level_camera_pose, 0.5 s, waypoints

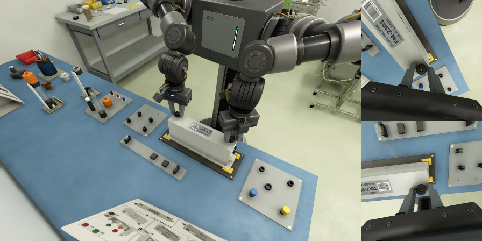R -35 488 499, 0 100 0, -89 0 46, 31. L 160 488 364, 0 100 0, 98 0 18, 31. Base. Camera 623, -3 73 68, 100 4 0
R491622375500600500411500546031 L540622341500600500598500518031 B500500500

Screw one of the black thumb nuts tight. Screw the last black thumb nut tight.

R491622375500600500416500446031 L540622341500600500526500597031
